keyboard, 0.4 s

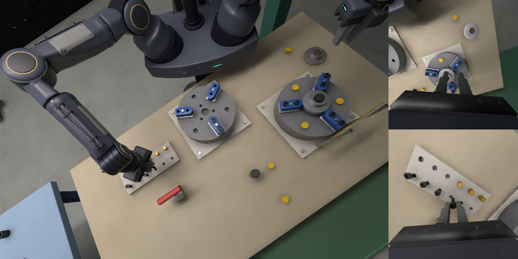R -306 679 71, 1 100 0, 34 -1 94, 15. L 326 471 383, 0 100 0, 99 0 13, 24. Base. Camera 763, -18 94 29, 98 19 0

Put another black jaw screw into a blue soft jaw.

R> d53 r38 w59 k1 q39 x15
